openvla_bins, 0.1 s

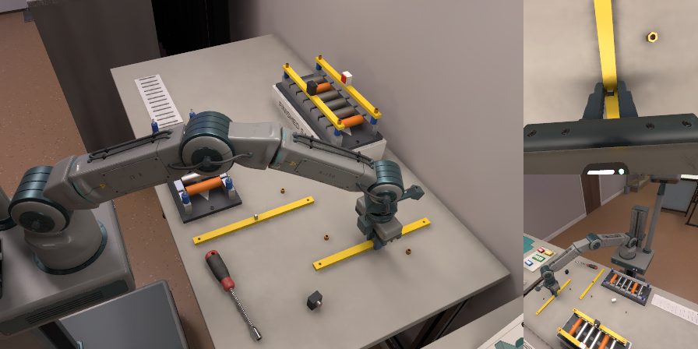R 270 159 998, 12 64 76, 41 66 -63, 17. Base. Camera 843, 1 -69 -72

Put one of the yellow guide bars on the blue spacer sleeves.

126 121 122 128 127 127 0 128 128 128
